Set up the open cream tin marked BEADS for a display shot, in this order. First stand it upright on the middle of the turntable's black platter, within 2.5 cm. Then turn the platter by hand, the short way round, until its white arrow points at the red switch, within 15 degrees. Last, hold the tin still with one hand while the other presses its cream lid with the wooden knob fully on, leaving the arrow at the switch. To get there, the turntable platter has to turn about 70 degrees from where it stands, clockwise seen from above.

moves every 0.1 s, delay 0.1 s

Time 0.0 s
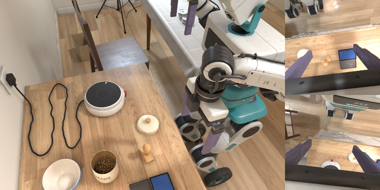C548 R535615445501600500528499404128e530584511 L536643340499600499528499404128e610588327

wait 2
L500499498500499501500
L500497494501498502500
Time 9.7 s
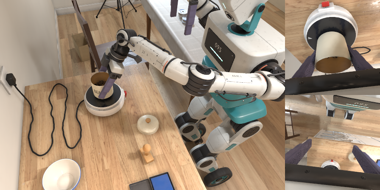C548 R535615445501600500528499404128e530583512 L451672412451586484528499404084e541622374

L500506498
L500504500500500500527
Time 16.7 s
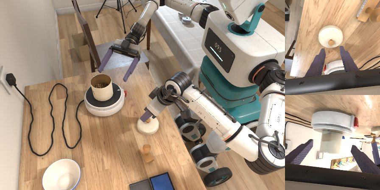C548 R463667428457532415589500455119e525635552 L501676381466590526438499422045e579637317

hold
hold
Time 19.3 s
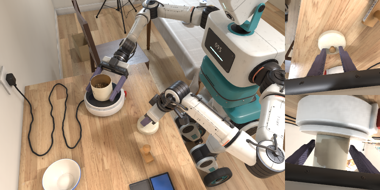C548 R451673405457532415589500455107e511643530 L501685382465590527438499422039e580641316

hold
hold
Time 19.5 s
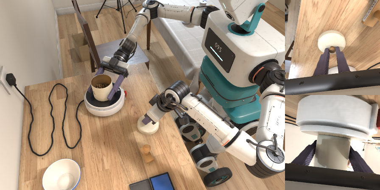C548 R451673405457532415589500455086e511643530 L501685382465590527438499422020e580641316

hold
hold
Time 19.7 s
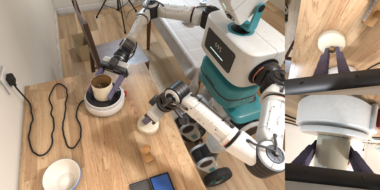C548 R451673405457532415589500455086e511643530 L501685382465590527438499422020e580641316

hold
L497486501
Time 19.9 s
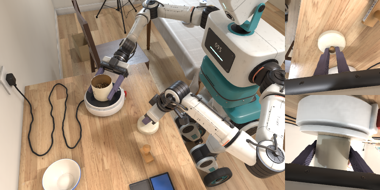C548 R451673405457532415589500455086e511643530 L501685382465590527438499422020e580641316

L494470503500499500500
L487460507500496500500e484477510
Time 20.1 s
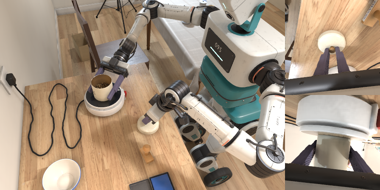C548 R451673405457532415589500455086e511643530 L501685382465590527438499422020e579640316

L481458511500494500500
L477458514500494500500
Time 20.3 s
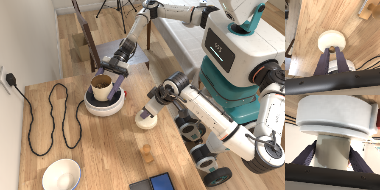C548 R451673405457532415589500455086e511643530 L498675383464590526440499420020e576636318

L474459517500493501500
L471461518500492501500
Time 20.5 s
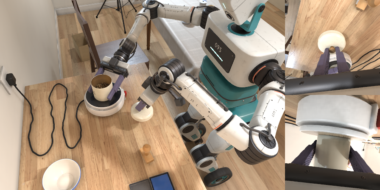C548 R451673405457532415589500455086e511643530 L494665386464590524443500418020e570630323

L468463520500491501500
L465468522500491501500
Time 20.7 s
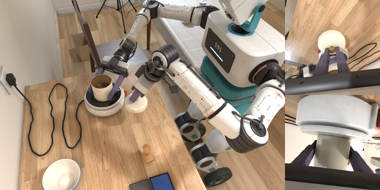C548 R451673405457532415589500455086e511643530 L487657390462590522448499414020e564625329

L463473523500492501500
L461479524500492501500
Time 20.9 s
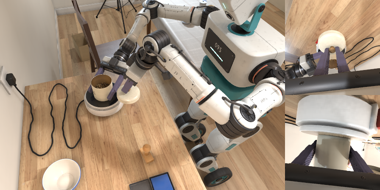C548 R451673405457532415589500455086e511643530 L480649395461590520454500411020e558620338

L459484526499492501500
L458492527499493501500
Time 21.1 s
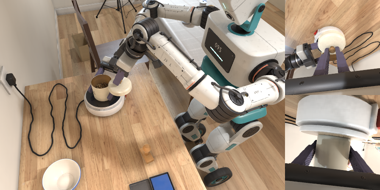C548 R451673405457532415589500455086e511643530 L472645400460590518460500409020e552616348

L460499526500494501500
L469508519500496502500
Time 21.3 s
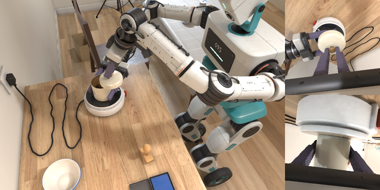C548 R451673405457532415589500455086e511643530 L463642407460590515464499407020e547613361

L479514512500498502500
L489514505
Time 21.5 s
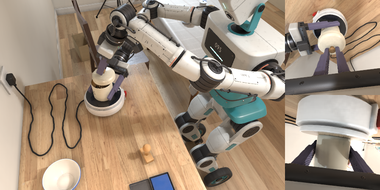C548 R451673405457532415589500455086e511643530 L456644411459590513468499405020e545613371

L497510502
L500505500
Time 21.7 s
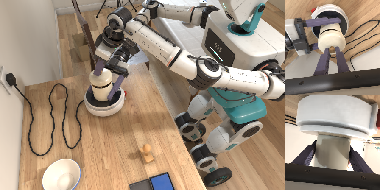C548 R451673405457532415589500455086e511643530 L453647413458590513468499405020e544615374

L500502499
hold
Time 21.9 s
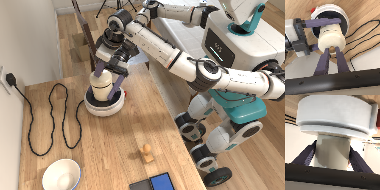C548 R451673405457532415589500455086e511643530 L453648413458590513468499405020e543615373

L500500500
Le501496500
